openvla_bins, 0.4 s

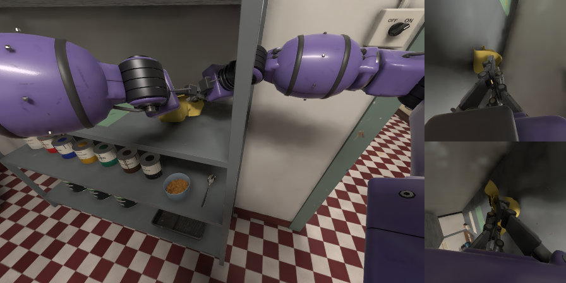R -55 -158 573, -58 7 81, 25 96 9, 0. L -146 -127 516, -12 -11 99, -35 -92 -15, 0. Camera 1232, 0 -78 -62

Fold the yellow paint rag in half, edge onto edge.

132 133 125 125 127 127 0 131 133 126 128 126 128 0
